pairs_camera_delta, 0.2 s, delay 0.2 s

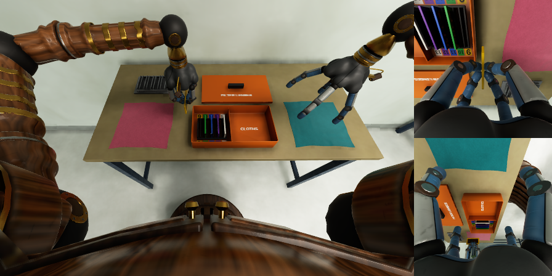R 416 -143 610, -22 47 85, -68 55 -48, 195, tips 0 -110 179, 109 0 179, 0 109 179, -109 0 179. L -98 -177 700, 0 46 89, -70 63 -33, 11, tips 0 15 178, 15 -1 178, 1 -15 178, -15 1 178. Base. Head 0 61. Camera 1527, 0 -48 -88

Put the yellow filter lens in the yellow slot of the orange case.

R: position x=+0 y=+0 z=+0 thumb thumb_x=+0 thumb_y=+0 thumb_z=+0 index index_x=+0 index_y=+0 index_z=+0 middle middle_x=+0 middle_y=+0 middle_z=+0 ring ring_x=+0 ring_y=+0 ring_z=+0 | L: position x=+53 y=+67 z=-25 rotation rx=+0.0 ry=-0.1 rz=+0.0 grip=-11 thumb thumb_x=+0 thumb_y=-2 thumb_z=-1 index index_x=-3 index_y=+3 index_z=-2 middle middle_x=-3 middle_y=+2 middle_z=-1 ring ring_x=+2 ring_y=-4 ring_z=-1 | base forward=+0 left=+0 turn_left=+0.0
